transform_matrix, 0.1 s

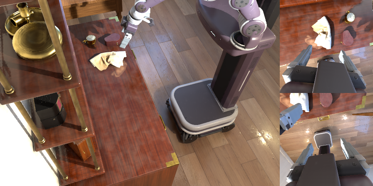R 447 -146 1065, 0 0 -100, 0 -100 0, 94. L 583 -32 1010, 36 -16 -92, -37 -93 2, 94. Camera 822 935 1926, -19 -56 -81, -95 31 1
right matrix: 1.000 0.000 -0.003 0.447 0.000 -1.000 0.000 -0.146 -0.003 0.000 -1.000 1.065; gripper: 0.094
left matrix: 0.857 -0.371 0.357 0.583 -0.336 -0.929 -0.158 -0.032 0.390 0.016 -0.921 1.010; gripper: 0.094

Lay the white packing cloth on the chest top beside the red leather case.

right matrix: 1.000 0.000 -0.001 0.447 0.000 -1.000 -0.001 -0.146 -0.001 0.001 -1.000 1.065
left matrix: 0.862 -0.371 0.346 0.568 -0.338 -0.928 -0.154 -0.027 0.378 0.015 -0.926 1.017
